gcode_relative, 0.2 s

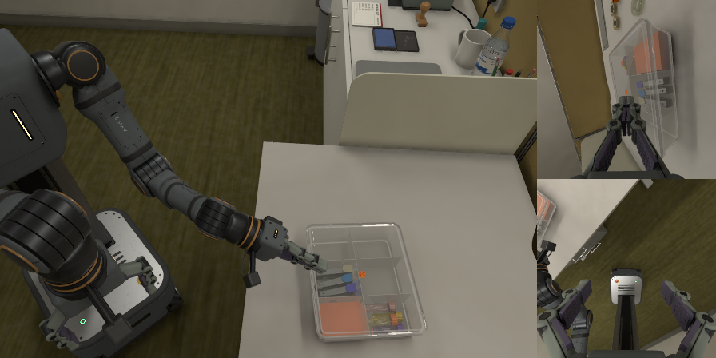R 611 12 309, 0 0 -100, 0 -100 0, 106. L 688 366 114, 70 53 -47, -38 -27 -88, 0. Camera 919 41 900, -47 39 -79, 65 76 0

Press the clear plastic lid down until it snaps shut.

T2 G91 G1 X13.8 Y14.9 Z-0.5 A-3.5 B4.8 C-3.4 S0.1
